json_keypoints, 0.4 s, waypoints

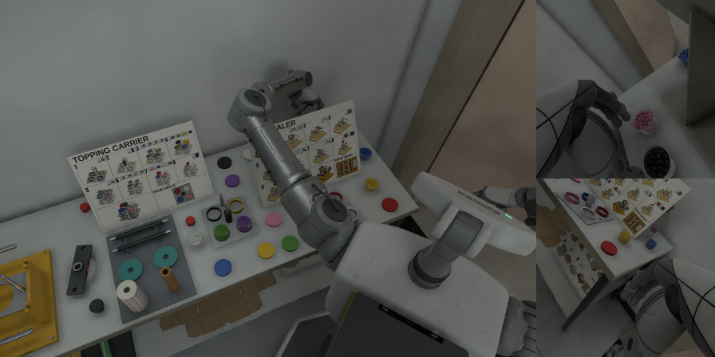R 561 -152 114, 0 0 -100, 18 98 0, 65, tips 12 10 134, 26 92 135, 7 92 135, -11 44 71. L 670 550 119, 0 0 -100, -82 57 0, 66, tips 12 -10 134, 25 -92 135, 7 -92 135, -11 -43 71. Base. Camera -347 116 1203, 50 31 -81, 52 -86 -1
{"right": {"points": [561.6, -151.6, 233.5, 553.6, -193.6, 113.5, 568.6, -109.6, 113.5], "thumb": [11.9, 10.1, 133.9], "index": [25.5, 91.6, 135.4], "middle": [6.9, 91.7, 135.2], "ring": [-10.8, 43.8, 71.1]}, "left": {"points": [670.1, 550.8, 238.5, 634.4, 574.7, 118.5, 704.9, 526.0, 118.5], "thumb": [11.9, -10.0, 133.8], "index": [25.2, -92.1, 135.4], "middle": [7.2, -91.7, 135.3], "ring": [-10.8, -43.3, 71.0]}, "base": [0.0, 0.0, 0.000]}

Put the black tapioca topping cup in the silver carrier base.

{"right": {"points": [561.6, -152.0, 233.4, 553.6, -193.8, 113.4, 568.6, -109.9, 113.4], "thumb": [12.2, 10.3, 133.9], "index": [25.1, 92.1, 135.4], "middle": [6.9, 91.8, 135.2], "ring": [-10.7, 43.8, 71.2]}, "left": {"points": [660.5, 553.7, 191.7, 624.8, 576.8, 71.6, 696.4, 529.8, 71.8], "thumb": [12.2, -9.7, 133.8], "index": [25.2, -92.2, 135.4], "middle": [7.2, -91.9, 135.3], "ring": [-10.8, -43.6, 70.3]}}
